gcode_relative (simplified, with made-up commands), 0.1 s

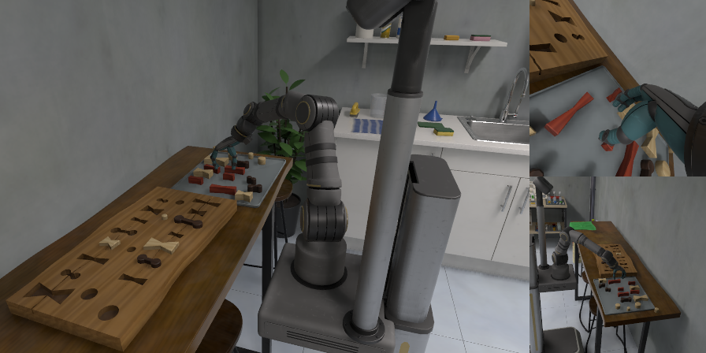R 437 -294 81, 0 1 -100, 99 11 0, 47, tips 13 9 105, 20 69 105, 5 69 105. Base. Camera 1 746 580, 24 -87 -43, -96 -27 1

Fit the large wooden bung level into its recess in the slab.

G91 G1 X-6.9 Y-22.4 Z0.0 A0.1 B-0.1 C-3.4 S47.6
